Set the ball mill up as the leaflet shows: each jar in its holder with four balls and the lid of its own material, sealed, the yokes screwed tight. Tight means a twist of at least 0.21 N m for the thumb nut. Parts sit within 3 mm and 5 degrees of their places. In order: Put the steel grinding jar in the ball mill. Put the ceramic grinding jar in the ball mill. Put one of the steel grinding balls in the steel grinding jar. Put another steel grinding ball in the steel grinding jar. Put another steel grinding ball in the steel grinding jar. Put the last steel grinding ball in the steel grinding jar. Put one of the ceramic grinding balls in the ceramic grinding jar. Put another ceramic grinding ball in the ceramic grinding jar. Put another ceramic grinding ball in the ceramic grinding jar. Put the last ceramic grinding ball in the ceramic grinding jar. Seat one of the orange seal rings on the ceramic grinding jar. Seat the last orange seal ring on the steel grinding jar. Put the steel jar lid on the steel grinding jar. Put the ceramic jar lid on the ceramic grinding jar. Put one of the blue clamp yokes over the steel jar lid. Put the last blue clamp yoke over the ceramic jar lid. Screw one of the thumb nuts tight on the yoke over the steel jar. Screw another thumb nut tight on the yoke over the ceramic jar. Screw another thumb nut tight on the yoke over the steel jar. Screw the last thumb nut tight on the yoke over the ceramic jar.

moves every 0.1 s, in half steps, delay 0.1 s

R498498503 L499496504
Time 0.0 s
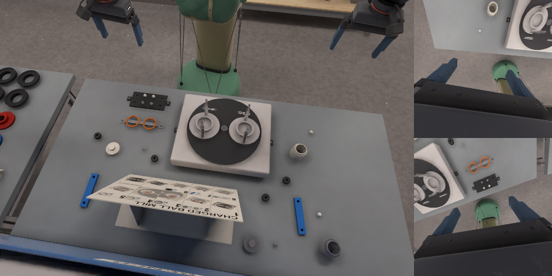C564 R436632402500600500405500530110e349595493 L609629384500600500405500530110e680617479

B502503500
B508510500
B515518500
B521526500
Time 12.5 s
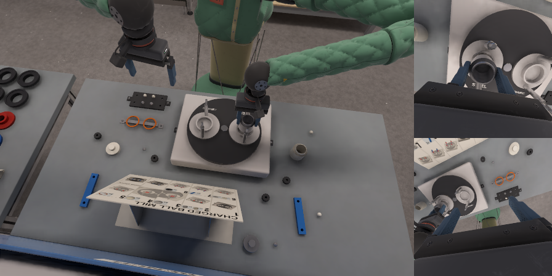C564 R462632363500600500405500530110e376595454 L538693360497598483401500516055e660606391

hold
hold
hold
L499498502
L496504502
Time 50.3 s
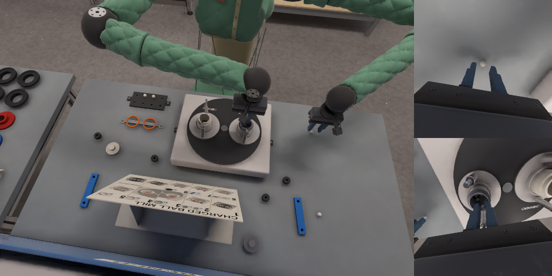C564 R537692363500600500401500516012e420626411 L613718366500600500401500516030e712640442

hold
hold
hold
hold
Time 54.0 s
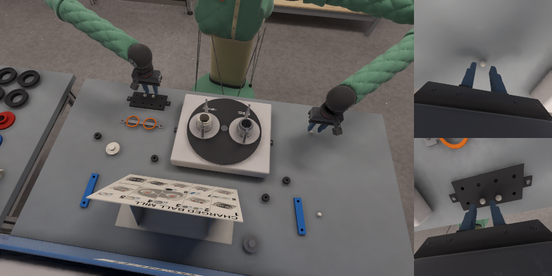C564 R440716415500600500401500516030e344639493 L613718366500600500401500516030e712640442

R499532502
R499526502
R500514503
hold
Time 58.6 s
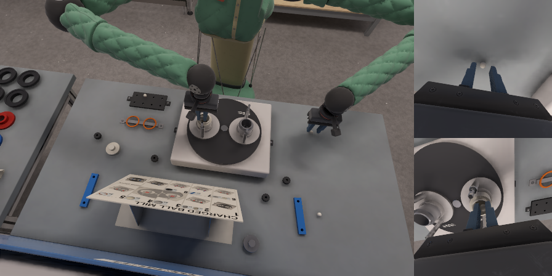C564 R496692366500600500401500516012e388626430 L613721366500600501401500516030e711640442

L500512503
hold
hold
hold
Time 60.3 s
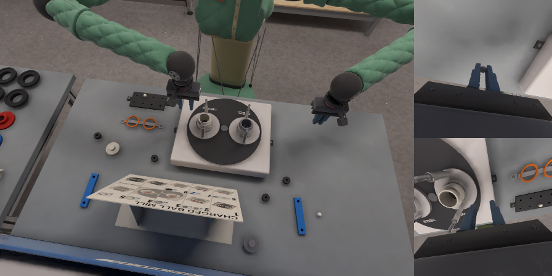C564 R479691379500600500401500516030e374626443 L609700367500600499401500516012e711638442

R419534564 L439412503
R421532565 L424430504
R418534566 L408444504
R418532566e448520586 L399464505
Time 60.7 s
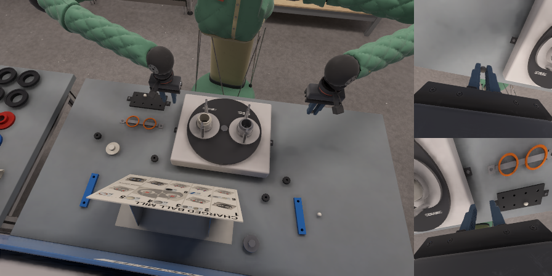C564 R461699393500600500401500516030e359630461 L595683367501600500401501516012e706630432

R419530564e450516590 L397478506
R418530566e453520595 L395482507
R421534565e460522596 L397486506
R425536560e466524593 L395488504e414468418
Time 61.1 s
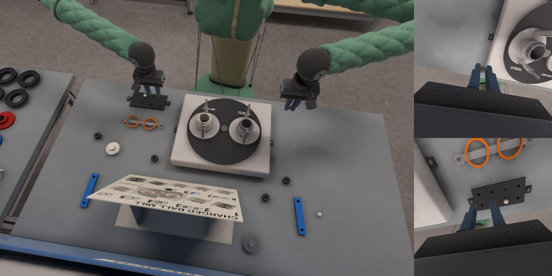C564 R444706406500600500401500516030e348634483 L572679368501600500401501516012e692619414

R433534554e473522583 L395484504e412462421
R453532537 L395482504e408456426
R473536525500502500500 L394490506e406468429
R491518508 L395486504e404470435
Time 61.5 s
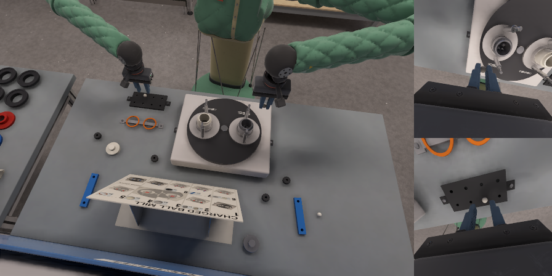C564 R431715416500600500401500516030e341639501 L549676368501600500401501516012e674611398

L395486504e398472438
R502496501 L397486506e395476443
L397490506e395480449
L398498507e397488453
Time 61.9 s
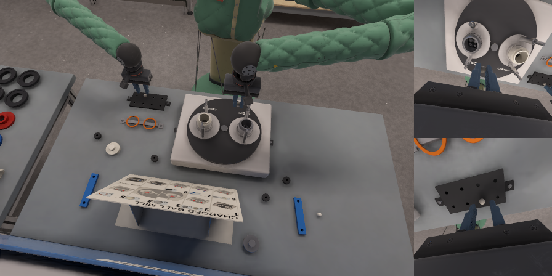C564 R430716417500600500401500517030e341639503 L526674369501600500401501516012e652604385

L401510506500502503500e395496456
L411534504
L429556503
L458562502
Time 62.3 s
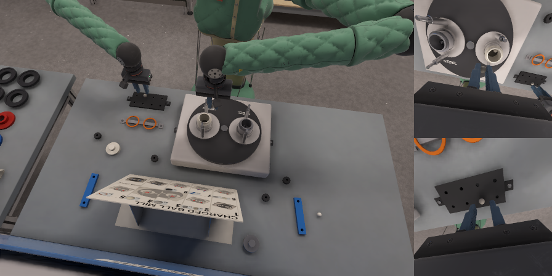C564 R430716417500600500401500517030e341639503 L505679370501600501401501517012e631602376

L484556500
L500536503e485520490
L503518502
hold
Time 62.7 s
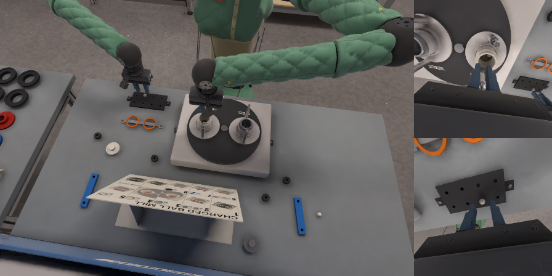C564 R430716416500600500401500517030e341639503 L501690369500600500401500517012e624607373

L502500501
hold
hold
hold
hold
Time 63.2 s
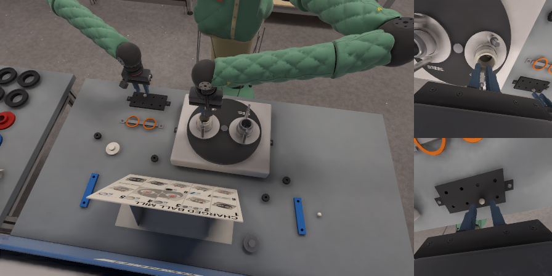C564 R430716417500600500401500517030e341640503 L500691369500600500401500517012e624607372

R504496501 L504498501
R506496499 L507498501
L507498501
R504496501
R503496502
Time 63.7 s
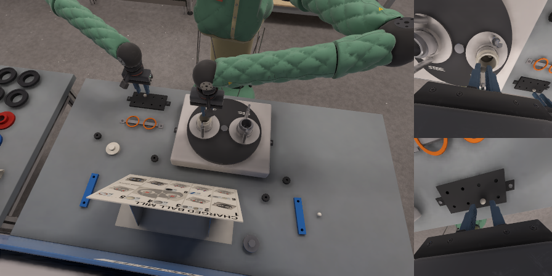C564 R431716416500600500401500517030e341639502 L501691369500600500401500517012e625607373

hold
R502500501
R502514501 L500500500
R502528501 L500504497
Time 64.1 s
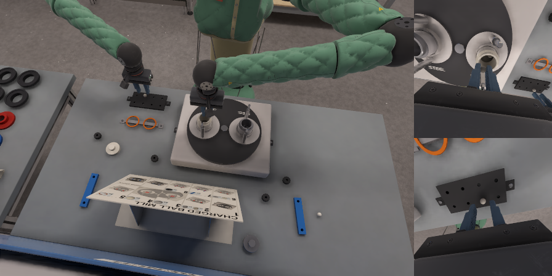C564 R431717416500600500401500517030e341640503 L501691369500600500401500517012e625607373

R503530500 L501504498
R503524500 L502502501
R502512501
hold
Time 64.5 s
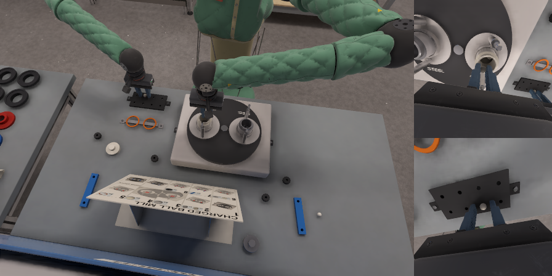C564 R431723416500600500401500517030e341642501 L501692369500600500401500517012e624608372

hold
hold
R502498501500498500470 L503498500500500500518
hold
hold
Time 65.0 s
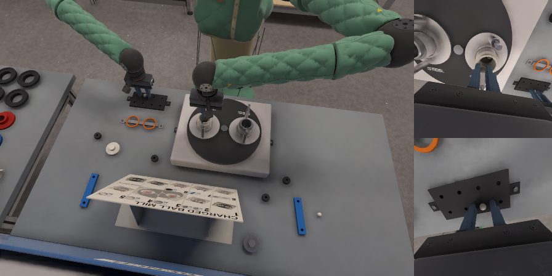C564 R431723416500600500401500516030e341643502 L501692369500600500401500517014e624608372

hold
R504492501 L503492502
R511476496 L504468501
R521458486 L509444495
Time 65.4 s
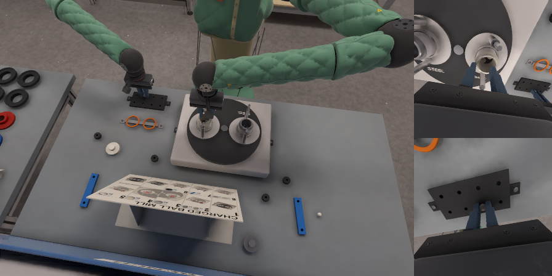C564 R431723416500600500401500516013e341643502 L501692369500600500401500517030e624608372

R543448470 L524426478e520474513
R566448455 L544424460
R575452447e537478397 L563450442
R579456445e543474396 L573484430
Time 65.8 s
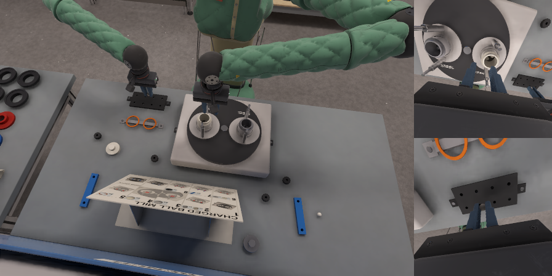C564 R439714410500600500401500516012e344639490 L506678364500600500401500517030e631602376

R579458445 L578508426
R575458447 L575522427
R575458447 L577530428e541532509
R577456446 L575530430e540528511
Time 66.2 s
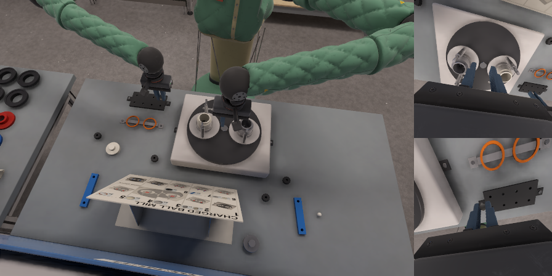C564 R455705398500600500401500516012e354634470 L521678348500600501401500517030e643607380

R577456446 L575530430e534530509
R575456447 L577532431e529532508
R575458447 L577532431e523530506
R575458447 L576532432e523532506
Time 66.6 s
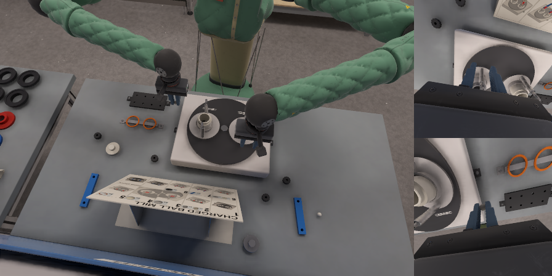C564 R472696386500600500401500516012e366629453 L538686332500600501401500517030e653612383

R572458447 L573530435e519528505
R573458448 L579530435e519530505
R573466448 L581530436498498499500e513526503
R571478449 L579530438
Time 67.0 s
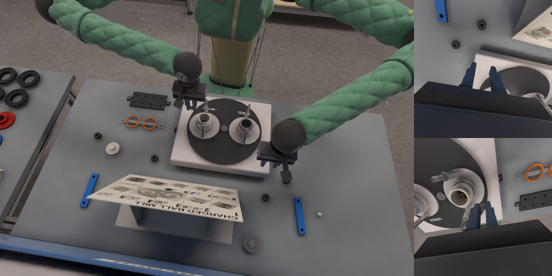C564 R489688374500600500401500516012e380624437 L555693317500600501401500517030e660618386

R551504464 L579530438
R528526481 L581530439
R509528495 L580530440e501526496
R500514500 L580528443e498518496
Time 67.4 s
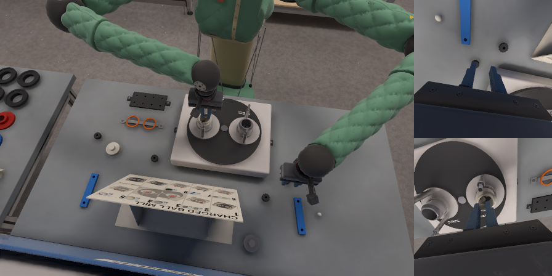C564 R500688365500600500401500516012e391625428 L573701303500600501401500516030e665623388

L581528442e493522492
L581530442e490530490
L580534443e485530486
L572536450e484528488
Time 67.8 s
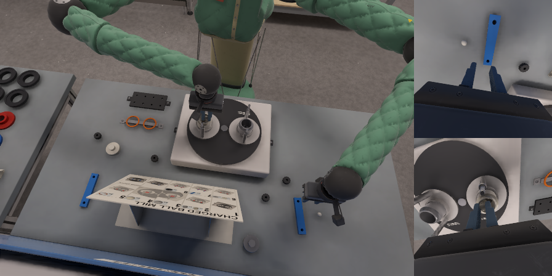C564 R501690365500600500401500516012e391626428 L591708290500600501401500516030e667627389

L549532467e481522485
L525530484
L508516496
hold
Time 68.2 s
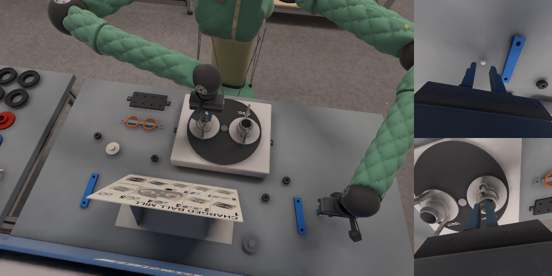C564 R501690365500600500401500516012e391626428 L603717282500600501401500516030e667631388

hold
hold
L499496502
R498498503 L496496502
R495498503 L493496502
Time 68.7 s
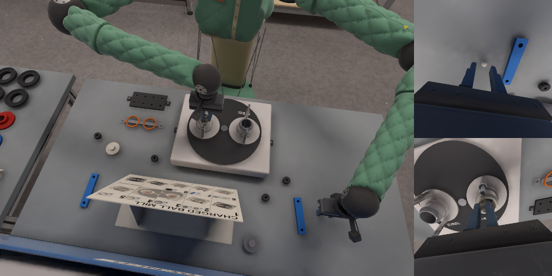C564 R501690365500600500401500516012e391626428 L603717281500600500401500516030e666631388

hold
hold
hold
R501502506 L499512504
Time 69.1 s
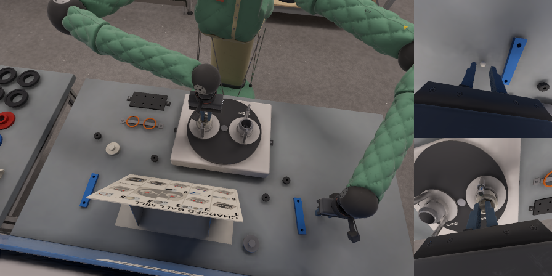C564 R500691365500600500401500516012e390626428 L602717281500600500401500516030e666631388

R501506506 L498528506
R500506503 L499532504
R500502503 L500524503
L499512504
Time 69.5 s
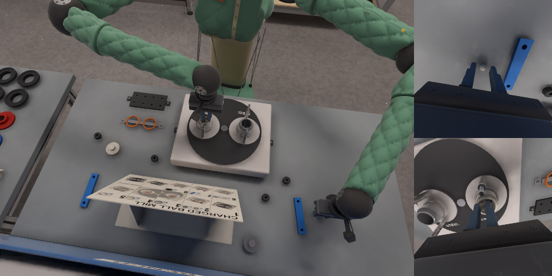C564 R500692365500600500401500516012e390626428 L602724282500600500401500516030e666634388

hold
hold
hold
R499498502500500500540 L499496502500500500470
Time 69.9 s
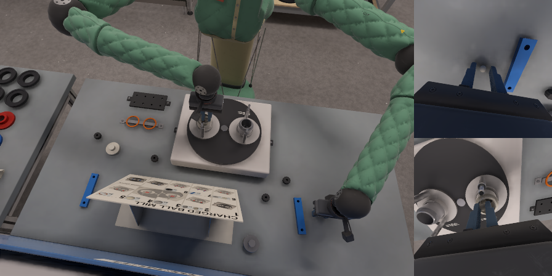C564 R501692366500600500401500516012e390627428 L602725282500600500401500516030e666634388

R499498502500500500540
R499498502500500500540
R498496503500500500534
hold
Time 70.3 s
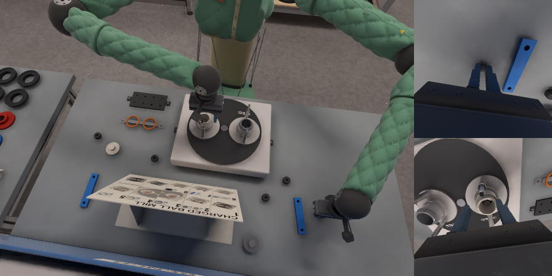C564 R500692365500600500401500516067e391627428 L602725282500600500401500516013e666634387

hold
R498494503500502500500 L498492503
R485478506500506500500 L489474511
R464462510500512500500 L473454522e488486493
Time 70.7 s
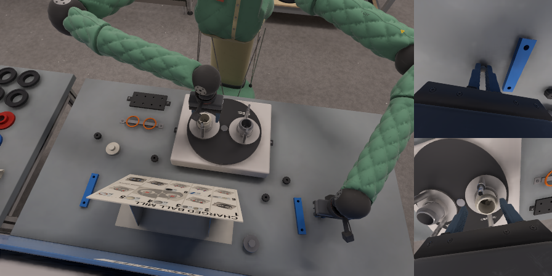C564 R500691366500600500401500517072e390626428 L602724282500600500401500516012e666634387

R432474518500520500500e459490536 L448452541e488480493
R405496524498528499500 L424458558e483486489
R393514526498530499500 L414466565500500500500e480490487
R395524524500530500500 L411468565e477492484
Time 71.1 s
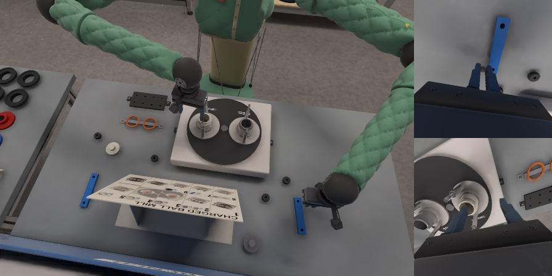C564 R484688369501600499406501533072e380624437 L589715291500600500401500516012e666629389

R395526524502532501500 L411470565e475488486
R397524524502530501500 L415472563e471488482
R395526524500530500500 L414470567e469490481
R395524524499530502500 L416468569e468490480
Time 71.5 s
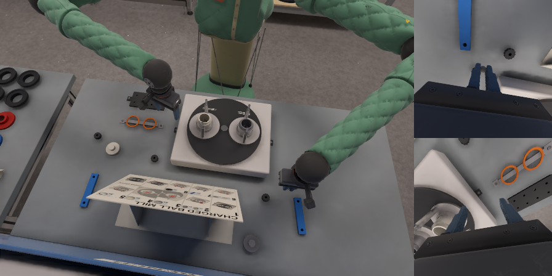C564 R461694374500600500416500554072e366627453 L571710305500600500401500516012e664626387

R392526527499530502500 L415470570e462488478
R396526526500530500500 L417470567e462488478
R396534526500532500500 L417470570e456488476
R403540523500530500500 L419470571e451486475
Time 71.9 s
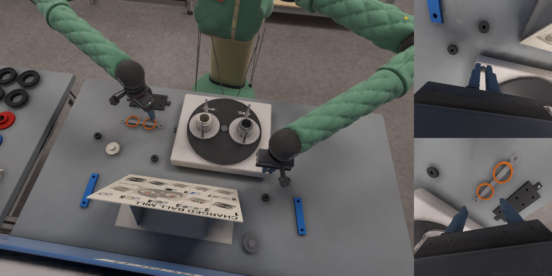C564 R438701379500600500431500572072e354631470 L552704320500600500401500516012e659622385

R414554519500528500500 L418470573e453486476
R433562514500526500500 L420470570e448484475
R460560512502518501500 L423472572e446484475
R482546506500510503500 L422472574e443482476
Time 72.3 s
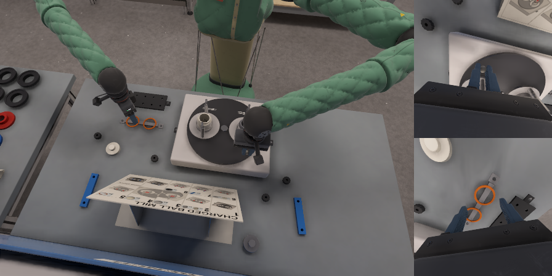C564 R421714382501600500447500585072e348636483 L534698335500600500401500516012e651617381

R498522503499504502500 L424470575
R502504501 L426470575
L426470575e434484477
L424470575e429480477
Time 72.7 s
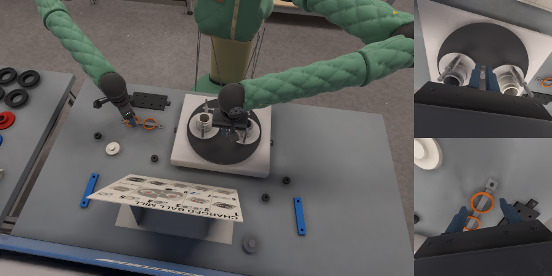C564 R420718383500600500449500586072e347639484 L517692351500600500401500516012e640612377

L422472576e423482478
L429478571e426486481
L442492558
L461508540
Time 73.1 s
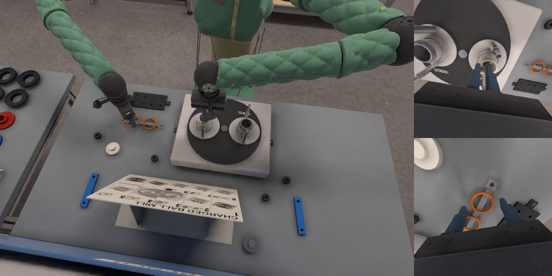C564 R420718383500600500449500586072e347639484 L501687366500600500401500516012e626607373

L484516520
R504496501 L497514508
hold
hold
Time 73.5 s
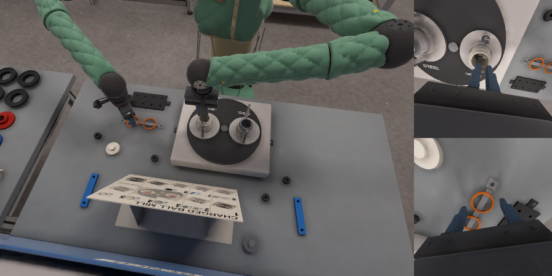C564 R420718383500600500449500586072e347639483 L497691370500600500401500516012e620607371

L502498501
hold
hold
hold
R504496501 L506498502
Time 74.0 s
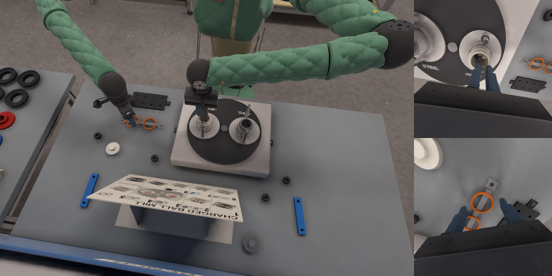C564 R420718383500600500449500586072e347639484 L496691370500600500401500516012e620608371

R506496499 L507498501
hold
L504498501
hold
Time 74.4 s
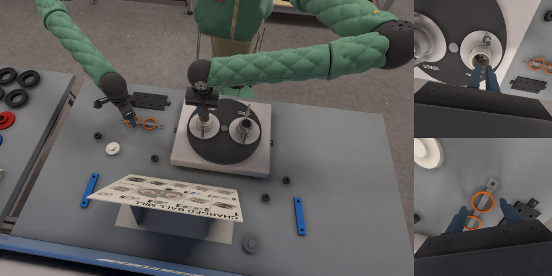C564 R420718382500600500449500586072e347639483 L497691370500600500401500516012e621608371

hold
R503510502 L500500500
R503524502 L500504500
R502528501 L500504500
R503520500
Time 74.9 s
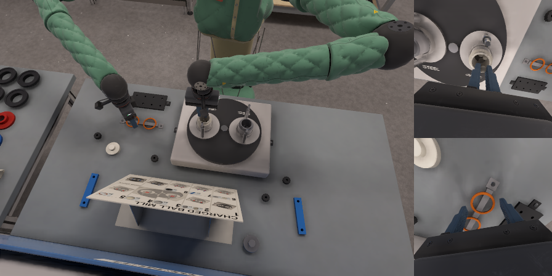C564 R420721383500600500449500586072e347640483 L497692370500600500401500516012e620608371

R503510502 L502498501
R503500502
hold
hold
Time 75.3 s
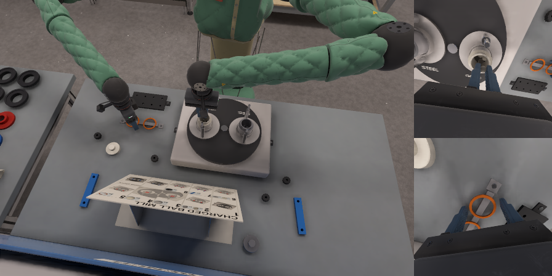C564 R420724383500600500449500586072e347642483 L497692369500600500401500516012e620609371

R502498501500500500460 L503498500500500500530
R502498501500500500460
R502496501500500500460 L503498502
R503496500500500500490
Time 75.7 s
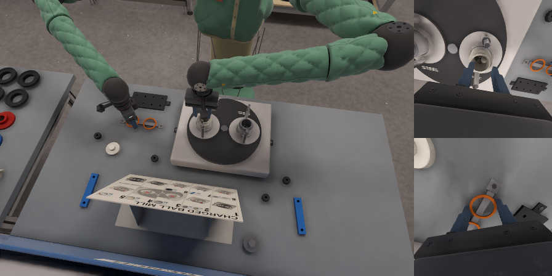C564 R420725383500600500449500586057e347642483 L497692369500600500401500516042e620609371

R504492501500500500490 L503492502
R514474498500496500490 L504472498
R528454497500490500500 L511448493497502500500e505480507
R555444492500482500500 L528432477e523476513
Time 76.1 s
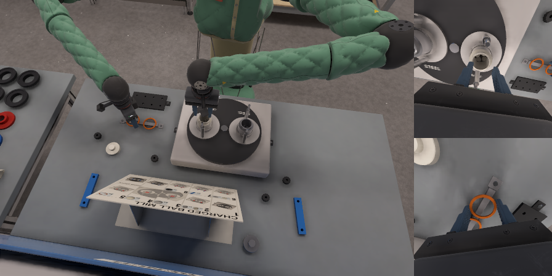C564 R422721382500600500447500585056e348641482 L497688369500600500401500516042e621608371

R581444487500474500500 L546430460497504500500e543484516
R596448481502470501500 L564448444496504502500e555498518
R596452481502470501500 L572470434496504502500e558508517
R593454481500470500500 L574488431e552516515
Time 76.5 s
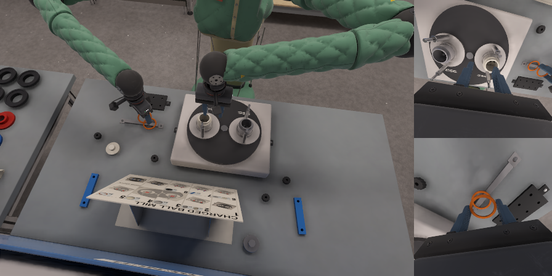C564 R440710379500600500431500573056e353636471 L508676359499600497402500519042e631603376

R592452483498470499500 L574496431497502500500e550522514
R594450484500470500500 L575498430494504501500e552524515
R594452484500472500500 L574502431e543524513
R596452484500470500500 L572504427497504500500e537524511
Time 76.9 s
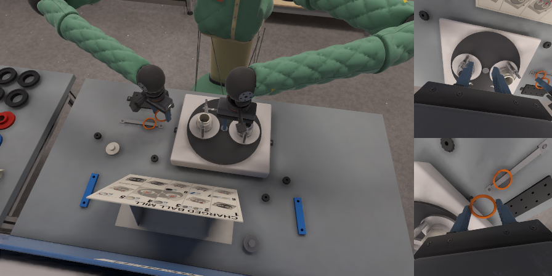C564 R459700375499600500417500556056e362631457 L524676343498600495402499522042e645606381

R596450481500470500500 L569504422497504500500e529526508
R595452483500470500500 L561502418494504501500e518522504
R592456483500470497500 L554502415e508520499
R592458483498472499500 L542502411496502499500e492516491
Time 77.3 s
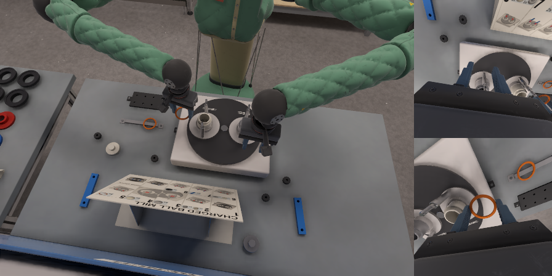C564 R481690370499600500406499535056e375626442 L539677326497600493403499524042e654610384

R591468485500472500500 L534502405494504501500e480516484
R567498489500478500500 L522502403494504501500e469518478
R541522494498486499500 L512502400494502501500e454516471
R516526500 L495502402496504499500e440518466
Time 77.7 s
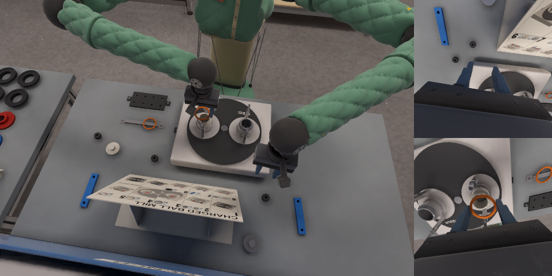C564 R498687367499600500402499518056e388623431 L546679304496599490404499526042e653612383

R502514504 L484502401496504499500e426516462
R498504503 L478512404494504501500e420522460
L479524407e415532459
L481542414494502501500e417542460
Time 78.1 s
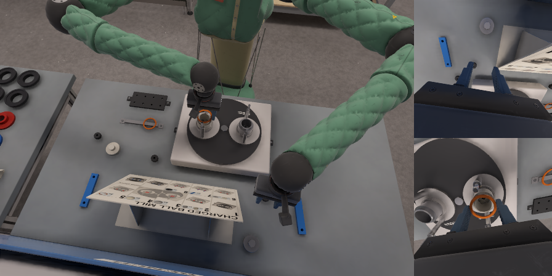C564 R499691367500600500401500516056e389626429 L544682282496599488404500529042e641615377

L479560423494504501500e417550463
L479574436494504501500e423556468
L481582450494504501500e429562470
L486586463494502501500e438566475
